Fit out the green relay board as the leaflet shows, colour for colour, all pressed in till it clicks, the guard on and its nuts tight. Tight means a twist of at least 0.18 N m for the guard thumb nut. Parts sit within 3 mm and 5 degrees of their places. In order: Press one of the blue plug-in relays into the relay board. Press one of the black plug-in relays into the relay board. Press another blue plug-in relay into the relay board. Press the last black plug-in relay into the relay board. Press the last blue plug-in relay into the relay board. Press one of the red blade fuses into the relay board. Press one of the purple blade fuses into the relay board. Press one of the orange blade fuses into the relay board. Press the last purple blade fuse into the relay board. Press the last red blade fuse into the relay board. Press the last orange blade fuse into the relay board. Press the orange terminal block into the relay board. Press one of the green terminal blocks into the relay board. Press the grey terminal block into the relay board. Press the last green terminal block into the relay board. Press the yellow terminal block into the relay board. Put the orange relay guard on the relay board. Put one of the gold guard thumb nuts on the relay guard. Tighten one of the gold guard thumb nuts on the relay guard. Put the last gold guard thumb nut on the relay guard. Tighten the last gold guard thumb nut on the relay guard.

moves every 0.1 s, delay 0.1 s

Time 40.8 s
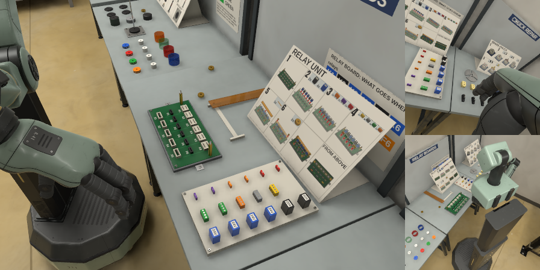C544 R447606327500600500600500494115t519487648i527625649m505626650r484626645e393591394

hold
Rm500498500
Ri497500500m500477498r500488501
Ri495500500m501448482r500451492
Ri493500499m502435455r502430465
Rm502453449r503439438
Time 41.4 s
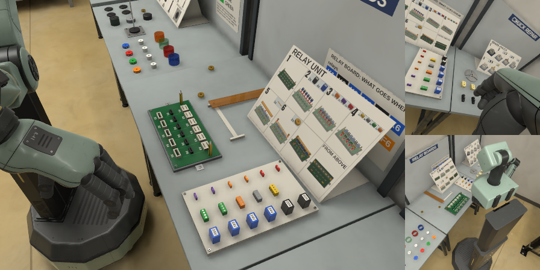C544 R447606327500600500600500494099t519487648i524624649m506586640r483593643e392591394

Rm502479463r504471444
Rm501495486
Rm501498492
Rm500500494
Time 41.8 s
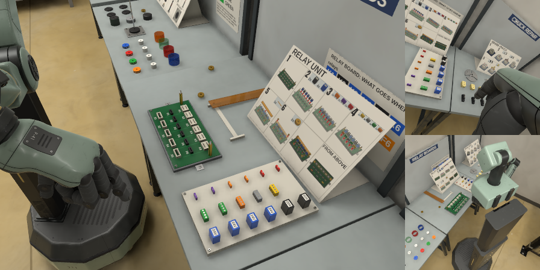C544 R447606327500600500600500494080t520487647i520621650m508553595r487548581e392591394

R501500501
hold
B500500499
B500500498
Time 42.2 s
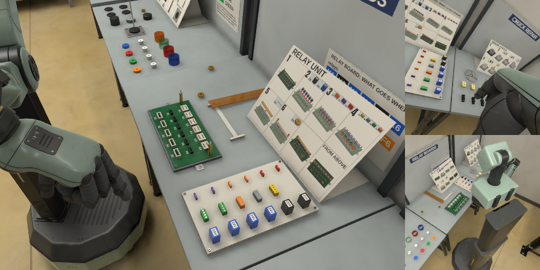C544 R448606327500600500600500494081t520487647i520621650m508553589r487548580e393591394

R501500501 B500500497
R502500501 B500500497
R502500502500499500500 B500500496
R503499502 B500500495
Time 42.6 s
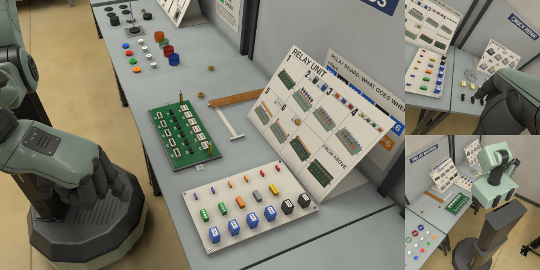C544 R447606326500600500600500494081t520487647i520621650m508553589r487548580e392591394

R503499503 B500500495
R504500504500499500500 B500500495
R506500504 B500500494
R506500504500499500500 B500500494
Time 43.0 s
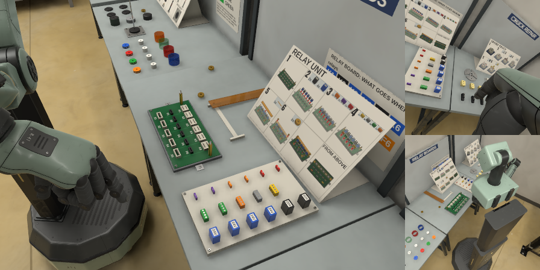C544 R446606326500600500600500494081t520487647i520621650m508553589r487548580e392591394

R505500504500499500500 B500500493
R506500505500499500500 B500500492
R507500505500498500500 B500500492
R508500506 B500500492
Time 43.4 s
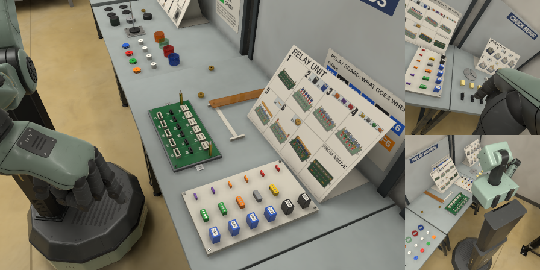C544 R446606326500600500600500493081t520487647i520621650m508553589r487548580e392591393

R508500506500499500500 B500500491
R508500506500498500500 B500500490
R509500507500498500500 B500500490
R510500507500498500500 B500500490
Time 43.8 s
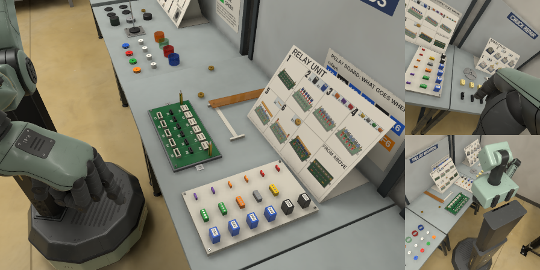C544 R445606325500600500600500493081t520487647i520621650m508553589r487548580e391591393

R510500507500498500500 B500500489
R511499507500498500500 B500500488
R511499508500498500500 B500500487
R512500509500498500500 B500500487
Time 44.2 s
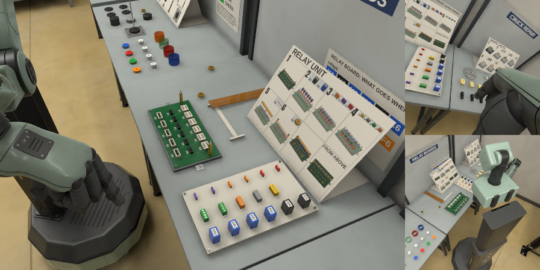C544 R445606325500600500600500492081t520487647i520621650m508553589r487548580e391592392

R512500509500497500500 B500500487
R513500509500497500500 B500500487
R514499509500497499500 B500500486
R514500510500497499500 B500500485
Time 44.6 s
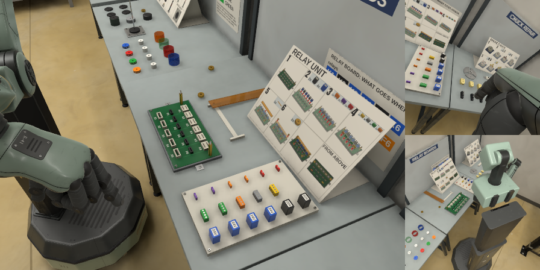C544 R445606325499600500600501492081t520487647i520621650m508553589r487548580e391592392

R514500511500497500500 B500500485
R515500511501497500500 B500500484
R515500511501497500500 B500500484
R516500511500497500500 B500500484
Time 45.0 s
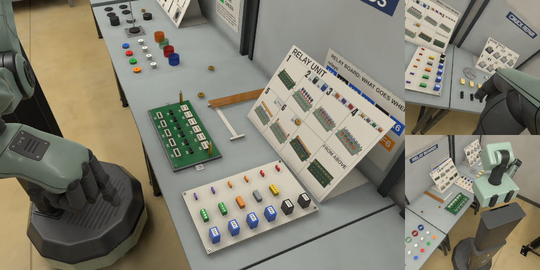C544 R444606324500600500600500492081t520487647i520621650m508553589r487548580e390593391

R517500511500497500500 B500500483
R517499512500497500500 B500500482
R516499512500497500500 B500500482
R517500512500497500500 B500500482
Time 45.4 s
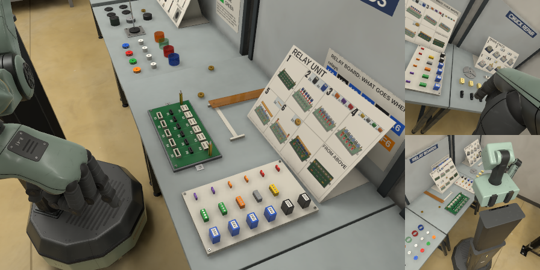C544 R444605324500600500600500492081t520487647i520621650m508553589r487548580e390593391

R519501513500496500500 B500500482
R519500514500496499500 B500500482
R519500514500496499500 B500500481
R518500513500497500500 B500500480
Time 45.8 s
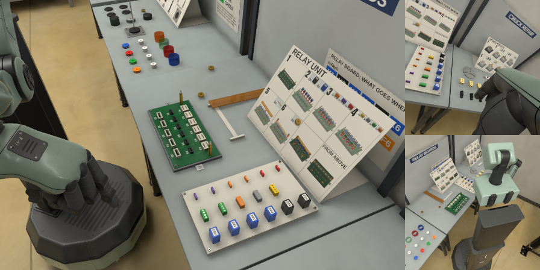C544 R444606324500600500600500492081t520487647i520621650m508553589r487548580e390594390

R519499513500497500500 B500500480
R520499513500496500500 B500500480
R521500514500495500500 B500500479
R521500515500496500500 B500500479
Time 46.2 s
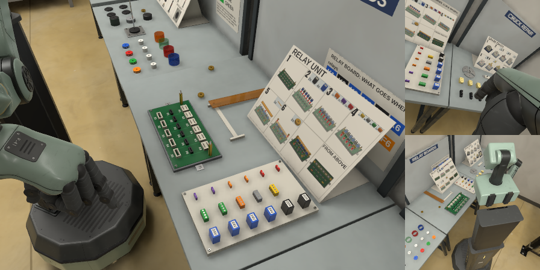C544 R443605324500600500600500491081t520487647i520621650m508553589r487548580e389595390

R521500515501496500500 B500500479
R521500515501496500500 B500500478
R521500515500496500500 B500500478
R522500515500496499500 B500500478
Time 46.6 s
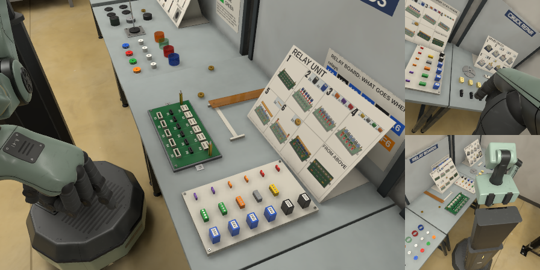C544 R443606323500600500600501491081t520487647i520621650m508553589r487548580e389595389

R523500516500495499500 B500500478
R523500516500495500500 B500500477
R523500516500496500500 B500500477
R523500516500496500500 B500500477
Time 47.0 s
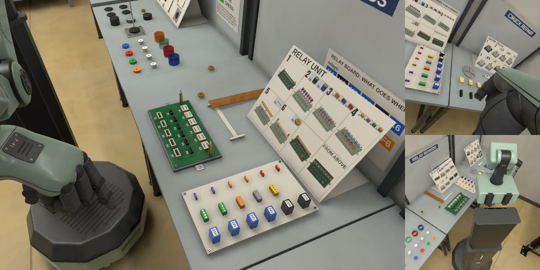C544 R442606323500600500600500491081t520487647i520621650m508553589r487548580e388596388

R523500517500495500500 B500500477
R523500516500495500500 B500500476
R524500516500495500500 B500500476
R524500517501496499500 B500500476
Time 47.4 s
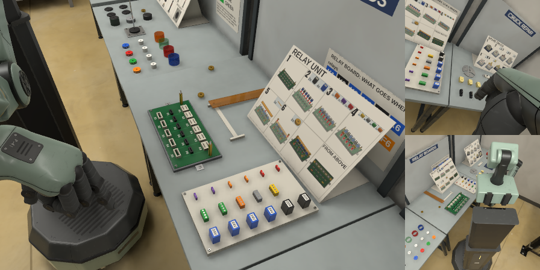C544 R442606323499600500600501491081t520487647i520621650m508553589r487548580e388596388

R524500517501496499500 B500500476
R525499517500495500500 B500500476
R525499517500495500500 B500500476
R525500517500495500500 B500500475
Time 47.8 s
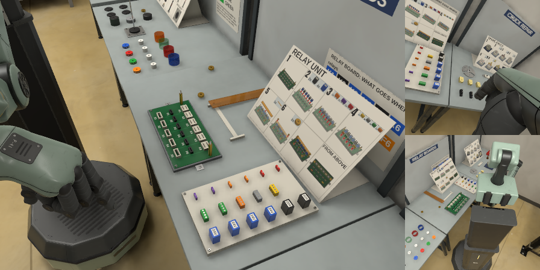C544 R442605323500600500600500491081t520487647i520621650m508553589r487548580e387597387

R525500517500495500500 B500500475
R525500517500495500500 B500500475
R525500517500495499500 B500500475
R525500518500495499500 B500500475
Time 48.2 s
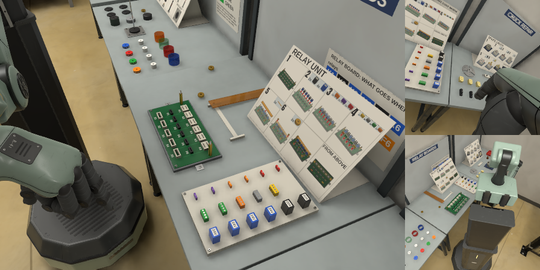C544 R442606323499600500600501491081t520487647i520621650m508553589r487548580e387597387

R526500518500495500500 B500500476
R526500518500495500500 B500500476
R526500518500495500500 B500500475
R525500517501495500500 B500500474
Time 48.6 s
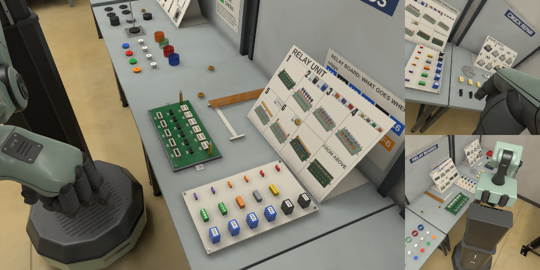C544 R442606323500600500600500491081t520487647i520621650m508553589r487548580e386598386

R524499517501495499500 B500500475
R525499517500495499500 B500500475
R526500518500495500500 B500500475
R526500518500495500500 B500500475
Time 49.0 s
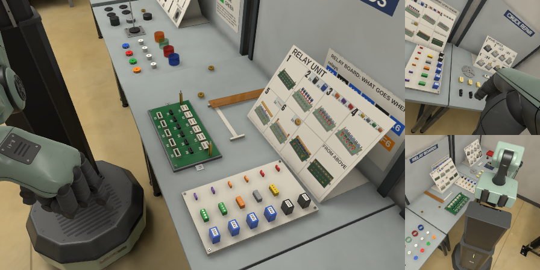C544 R442605323500600500600500490081t520487647i520621650m508553589r487548580e385598386

R526500518500495500500 B500500475
R526500518500495500500 B500500475
R525500518500495499500 B500500475
R525500518500495499500 B500500475
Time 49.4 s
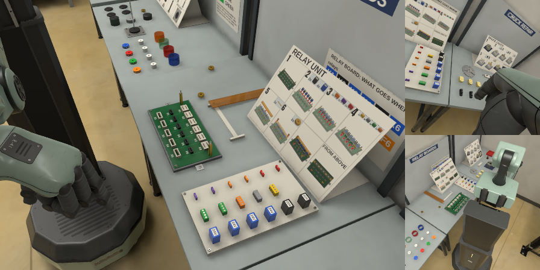C544 R442605323500600500600500491081t520487647i520621650m508553589r487548580e385598385

R526500518500495500500 B500500476
R526500517500495500500 B500500476
R525500517501495500500 B500500476
R524500517501495500500 B500500476
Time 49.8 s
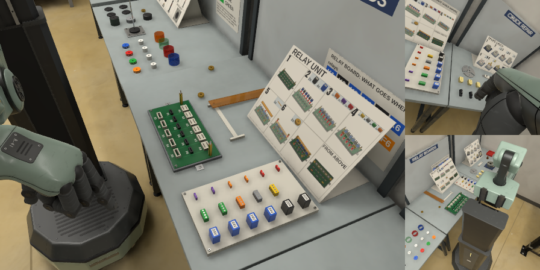C544 R442605323500600499600500491081t520487647i520621650m508553589r487548580e385598385

R525500517500495500500 B500500476
R524500517500496499500 B500500476
R524500517500496499500 B500500476
R524500517500495500500 B500500476
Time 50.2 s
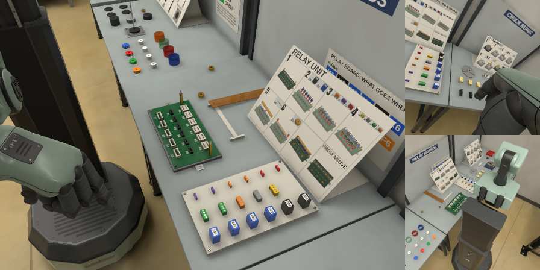C544 R442606323500600500600500490081t520487647i520621650m508553589r487548580e384598385

R524500517500495500500 B500500476
R525500517500495500500 B500500477
R525500517500495500500 B500500478
R524500516500495500500 B500500477
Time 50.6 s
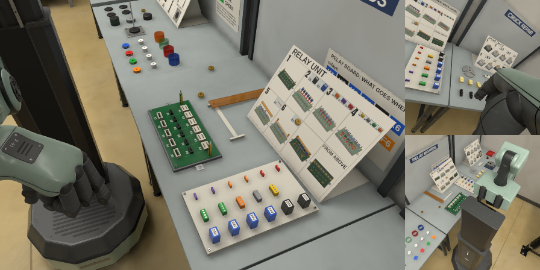C544 R442606323500600500600500491081t520487647i520621650m508553589r487548580e383598385

R523500516500496499500 B500500477
R522499516500496499500 B500500478
R523500516500495500500 B500500479
R523500515500495500500 B500500478
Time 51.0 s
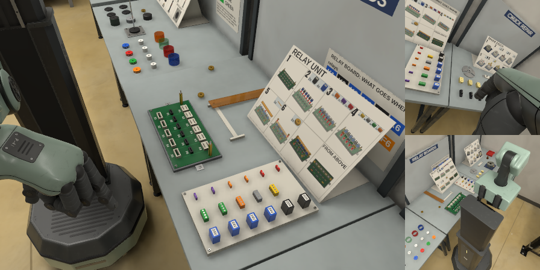C544 R442605323500600500600500491081t520487647i520621650m508553589r487548580e383598385

R522500515500496500500 B500500478
R522499515500496500500 B500500479
R522499516500496499500 B500500480
R522500515500496499500 B500500480
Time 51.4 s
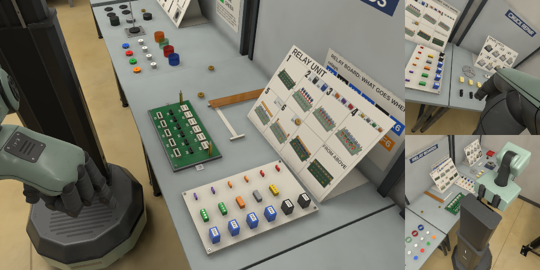C544 R443605324499600500600501491081t520487647i520621650m508553589r487548580e382598384

R521500515501496500500 B500500480
R520500514501496500500 B500500480
R520500514500496500500 B500500481
R520500514500496500500 B500500481
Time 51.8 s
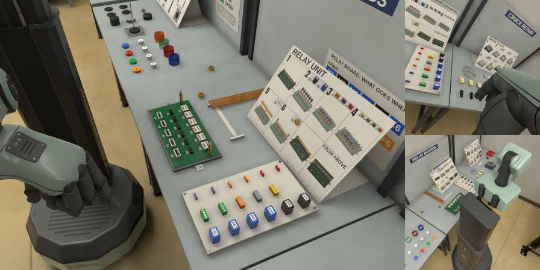C544 R443606324500600500600500491081t520487647i520621650m508553589r487548580e382598384

R520499514500496499500 B500500481
R519499513500496499500 B500500482
R519500513500496500500 B500500483
R519500513500496500500 B500500483
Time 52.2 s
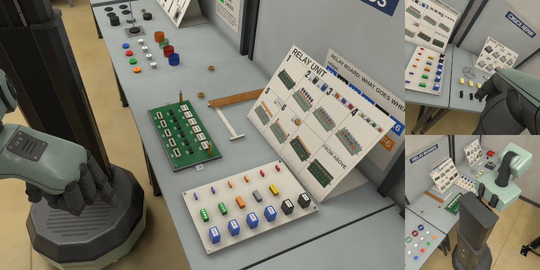C544 R444605324500600500600500492081t520487647i520621650m508553589r487548580e381598384

R518500513500496500500 B500500483
R517500512500497500500 B500500483
R517500512500497500500 B500500484
R516500512500497499500 B500500485
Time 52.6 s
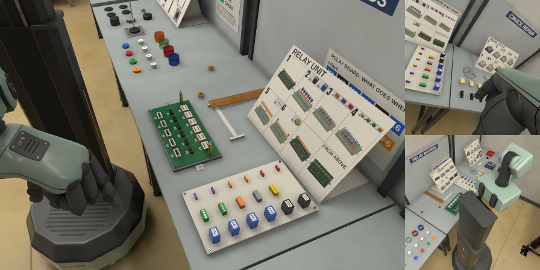C544 R444606324499600500600501492081t520487647i520621650m508553589r487548580e381597384

R517500512500497499500 B500500485
R516500511500497500500 B500500485
R515499510500497500500 B500500486
R514499510500497500500 B500500486
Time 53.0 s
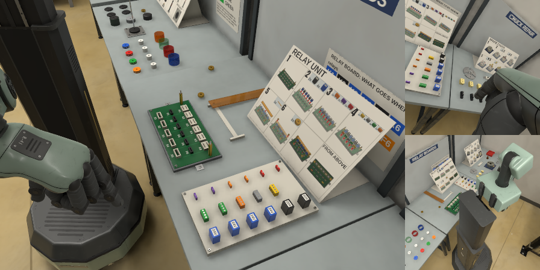C544 R444606325500600500600500492081t520487647i520621650m508553589r487548580e381597385

R514500511500497500500 B500500487
R514500511500497500500 B500500487
R513500509500497500500 B500500488
R513500509 B500500488
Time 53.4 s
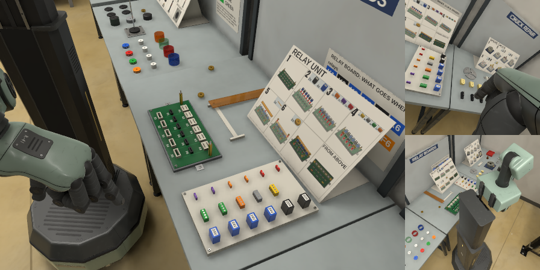C544 R445606325499600500600500493081t520487647i520621650m508553589r487548580e381597385

R513500509500498499500 B500500489
R512500508500497499500 B500500489
R511500508500497500500 B500500490
R510500508500498500500 B500500490
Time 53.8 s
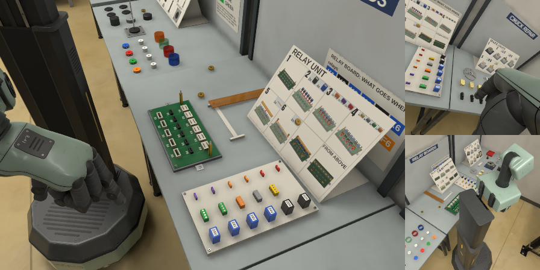C544 R445606325500600500600500493081t520487647i520621650m508553589r487548580e381597385

R510500508500498500500 B500500491
R510500507500498500500 B500500492
R510500507500498500500 B500500492
R508500506 B500500492
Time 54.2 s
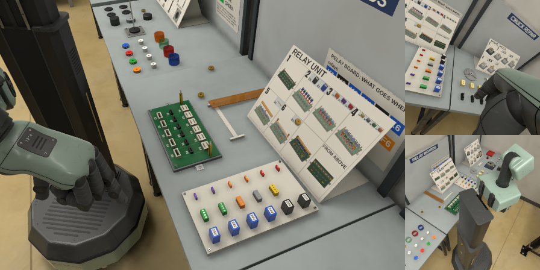C544 R446606326500600500600500493081t520487647i520621650m508553589r487548580e381596385

R507500505501499500500 B500500493
R508500506501498500500 B500500494
R508500506500498500500 B500500494
R506500505 B500500495
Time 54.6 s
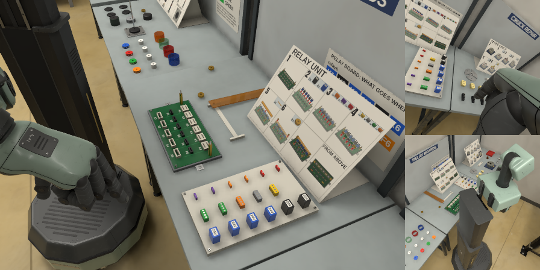C544 R447606326500600500600500494081t520487647i520621650m508553589r487548580e381596385

R505499504500499500500 B500500496
R505499504 B500500496
R505500503500499500500 B500500496
R504500503 B500500497
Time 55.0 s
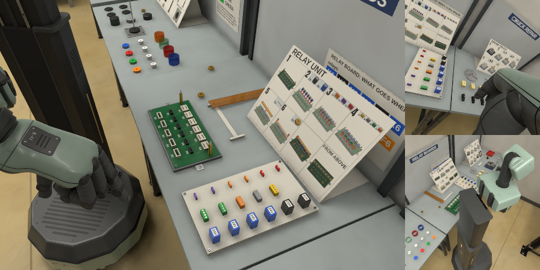C544 R447605326500600500600500494081t520487647i520621650m508553589r487548580e381596385

R503500502 B500500498
R503500502500499500500 B500500498
R502500502
R502500502
